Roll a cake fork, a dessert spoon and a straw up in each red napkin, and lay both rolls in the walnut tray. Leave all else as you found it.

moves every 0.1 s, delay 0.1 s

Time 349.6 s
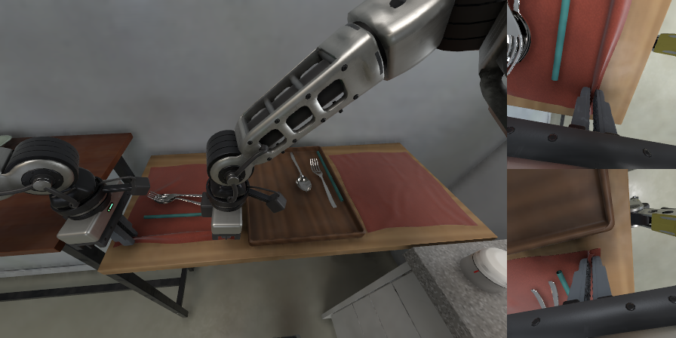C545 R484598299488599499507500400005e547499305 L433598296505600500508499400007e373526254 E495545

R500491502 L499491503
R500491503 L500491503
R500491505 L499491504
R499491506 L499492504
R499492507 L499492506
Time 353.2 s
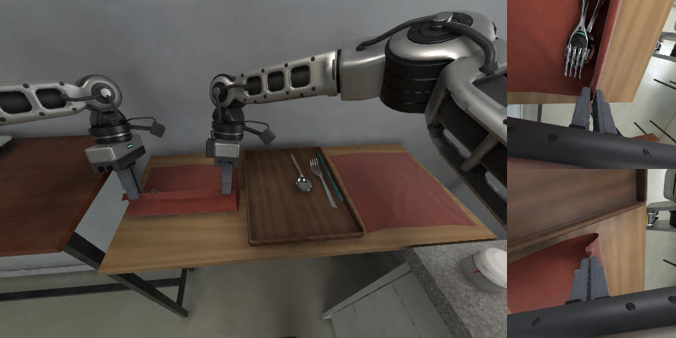C545 R482589322492591458507459409002e547520312 L431588317509591460508459409007e390523280 E495545

R498504505494500499500 L499503506493500499500
R499504504495500500500 L500502504495500499500
R500503503496500500500 L500501502497501500500
hold
hold
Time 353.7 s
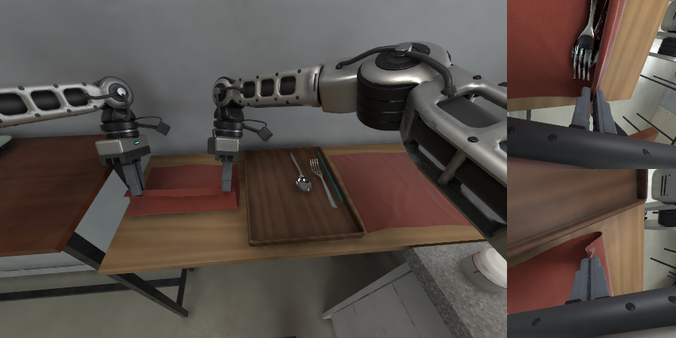C545 R482591324492586450507450414002e543525312 L431589319509587451507450414007e394525284 E495545

hold
hold
hold
R500499501501500500500 L499500502
R500498503502500500500 L499499503501500500500
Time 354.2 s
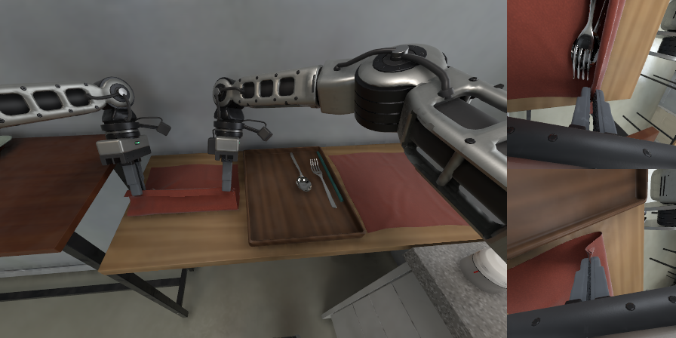C545 R482591324492586450507450414002e543525312 L431589320509587451507450413007e394525284 E495545

R499498505503500500500 L499499504503500500500
R499498506504501500500 L498498506504499501500
R499498507505501501500 L498498507505499501500
R499499508505500501500 L499499508505500501500
R499501508505500500500 L499501508505500500500
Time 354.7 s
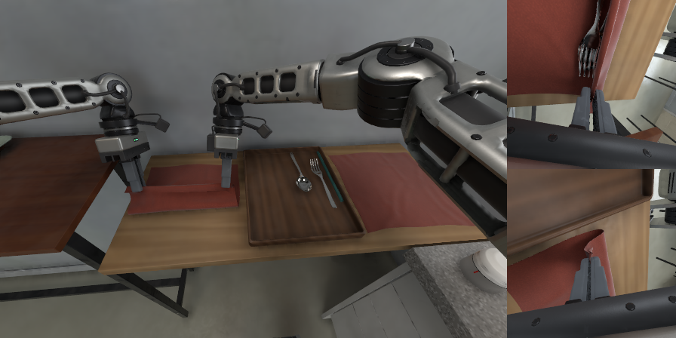C545 R481590327491589456507457410002e544523312 L430589323509590457508456410007e394524283 E495545

R499503507505500500500 L499503509505500500500
R499504507504500501500 L499504508505500501500
R500504507504500501500 L500505507505500501500
R501504506504500500500 L500506506504500500500
R500505505504500500500 L500506504503500500500
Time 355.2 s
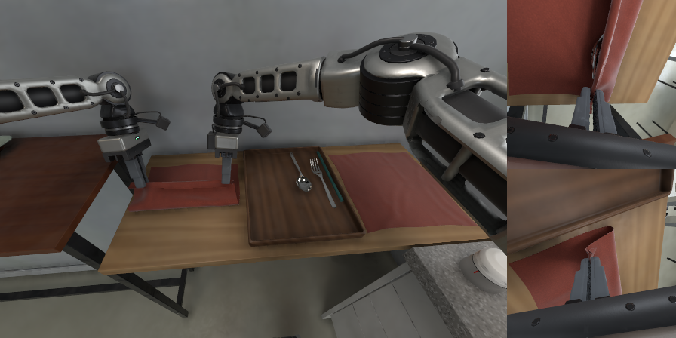C545 R481592331490593464507464407002e544522311 L430590327508593465508464407007e393524283 E495545

R500505504503500500500 L499506503503500500500
R500505503502500500500 L499506502503500500500
R500505501502500500500 L499504502
R500504500e499498500 L500503501
Re499496499
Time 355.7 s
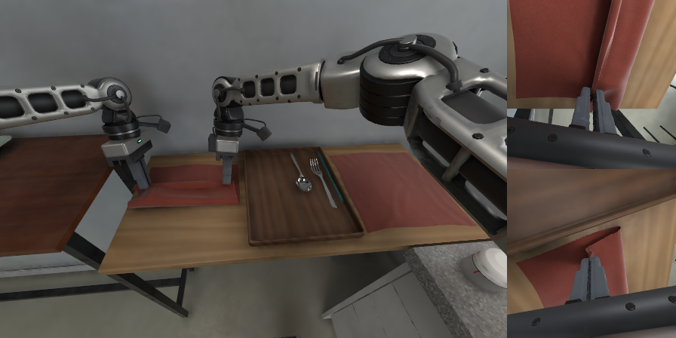C545 R481594332490594468507469405002e544522311 L430593328508595469508468405007e393525283 E495545

hold
hold
hold
hold
R499500501501500500514 L499500501502500501500
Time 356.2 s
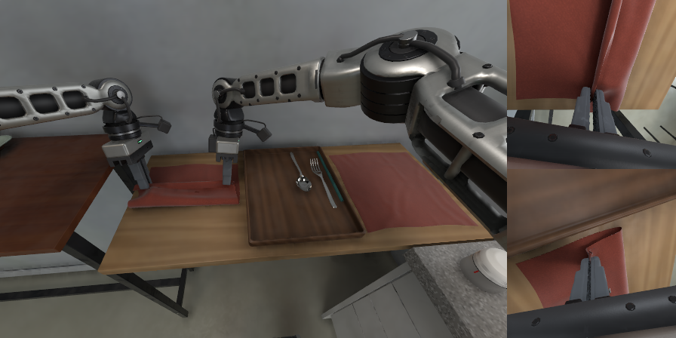C545 R481594332490594469507469405002e544521311 L430593328508595469508468405007e393525283 E495545

R498500503503500500523 L499500502503500501518
R498500504504500501500 L500500504504501500500
R499498505505499501504 L500499505505501500510
R500495505507500500500 L500495504507500501500
R499491503508500500503 L500492504508500501504
